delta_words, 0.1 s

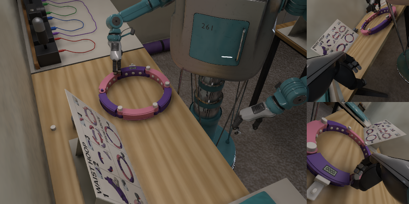R -166 841 1078, -2 100 1, 1 1 -100, 24, tips 15 27 124, 21 65 125, 4 66 126. L 335 779 650, 0 100 0, 100 0 4, 32, tips 15 -23 124, 22 -70 126, 4 -71 126. Base. Camera 897, 0 70 71, 100 0 0

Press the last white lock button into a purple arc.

R right 0 open 4t500498500i500503500m500502500 L right 0 open 1t500501500m500501500 B500500500
